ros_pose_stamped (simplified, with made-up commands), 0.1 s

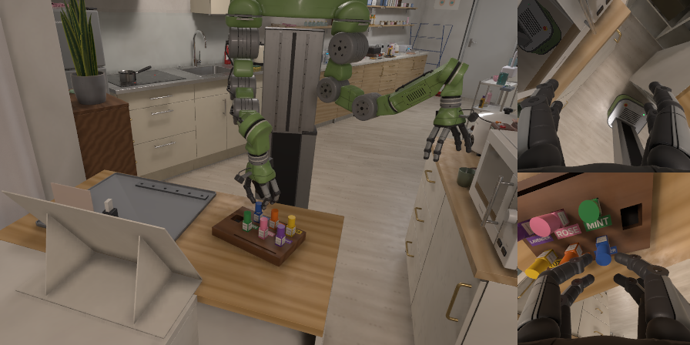R 513 -88 103, -13 12 -98, -71 -71 1, 31, tips 18 -23 146, 18 24 147, -18 23 146, -18 -23 147. L 391 510 253, 15 15 -98, 46 -89 -6, 126, tips 18 74 147, 18 -74 147, -18 -74 147, -18 74 147. Base. Camera 1491 -75 672, -90 -3 -43, -5 100 4
right_pose: {position: {x: 0.5132, y: -0.0882, z: 0.1031}, orientation: {x: -0.920, y: 0.380, z: 0.085, w: 0.029}}
right_gripper: {position: 0.0309}
right_thumb: {thumb_x: 0.0182, thumb_y: -0.0233, thumb_z: 0.1463}
right_index: {index_x: 0.0184, index_y: 0.0236, index_z: 0.1467}
right_middle: {middle_x: -0.0184, middle_y: 0.0231, middle_z: 0.1465}
right_ring: {ring_x: -0.0184, ring_y: -0.0232, ring_z: 0.1467}
left_pose: {position: {x: 0.3907, y: 0.5100, z: 0.2530}, orientation: {x: -0.967, y: -0.232, z: -0.089, w: 0.054}}
left_gripper: {position: 0.1261}
left_thumb: {thumb_x: 0.0184, thumb_y: 0.0740, thumb_z: 0.1466}
left_index: {index_x: 0.0184, index_y: -0.0741, index_z: 0.1465}
left_middle: {middle_x: -0.0184, middle_y: -0.0741, middle_z: 0.1465}
left_ring: {ring_x: -0.0184, ring_y: 0.0741, ring_z: 0.1465}
base: {forward: 0.0000, left: 0.0000, turn_left: 0.000}

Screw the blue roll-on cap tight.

right_pose: {position: {x: 0.5107, y: -0.0925, z: 0.1010}, orientation: {x: -0.971, y: 0.223, z: 0.087, w: 0.019}}
right_gripper: {position: 0.0311}
right_thumb: {thumb_x: 0.0182, thumb_y: -0.0237, thumb_z: 0.1467}
right_index: {index_x: 0.0184, index_y: 0.0237, index_z: 0.1467}
right_middle: {middle_x: -0.0184, middle_y: 0.0228, middle_z: 0.1463}
right_ring: {ring_x: -0.0184, ring_y: -0.0224, ring_z: 0.1466}
left_pose: {position: {x: 0.3908, y: 0.5100, z: 0.2529}, orientation: {x: -0.967, y: -0.232, z: -0.089, w: 0.054}}
